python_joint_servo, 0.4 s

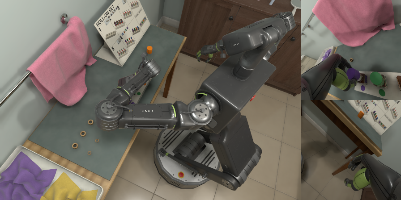R joints 31 91 -80 113 -120 9 -172, 317 -381 717, 0 0 -100, 87 49 0, 33, tips 15 23 124, 23 71 125, 6 71 125, -10 41 66, -21 39 60. L joints 102 52 -107 134 61 -106 131, 393 255 927, 2 3 -100, -62 -78 -4, 18, tips 15 -23 124, 15 -67 125, 7 -45 62, -10 -43 56, -22 -42 51. Torso joints 374. Base. Camera -45 611 1836, 31 -39 -87, -71 -70 6
right.servo_j([0.547, 1.594, -1.400, 1.976, -2.089, 0.149, -2.997])
right.gripper.move(0.033)
right.move_thumb(0.015, 0.023, 0.124)
right.move_index(0.023, 0.071, 0.125)
right.move_middle(0.006, 0.071, 0.125)
right.move_ring(-0.010, 0.041, 0.066)
right.move_little(-0.021, 0.039, 0.060)
left.servo_j([1.782, 0.914, -1.860, 2.345, 1.070, -1.859, 2.283])
left.gripper.move(0.018)
left.move_thumb(0.015, -0.023, 0.124)
left.move_index(0.015, -0.067, 0.125)
left.move_middle(0.007, -0.045, 0.062)
left.move_ring(-0.010, -0.043, 0.056)
left.move_little(-0.022, -0.042, 0.051)
torso.move(0.374)
base.move(0.000, 0.000, 0.000)

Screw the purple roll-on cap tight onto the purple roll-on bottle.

right.servo_j([0.547, 1.594, -1.400, 1.975, -2.090, 0.149, -2.997])
right.move_index(0.024, 0.070, 0.125)
right.move_middle(0.006, 0.071, 0.126)
right.move_ring(-0.010, 0.041, 0.065)
right.move_little(-0.021, 0.039, 0.059)
left.servo_j([1.767, 0.913, -1.869, 2.347, 1.052, -1.852, 2.292])
left.gripper.move(0.003)
left.move_thumb(0.016, -0.038, 0.121)
left.move_index(0.017, -0.052, 0.121)
left.move_little(-0.021, -0.041, 0.051)
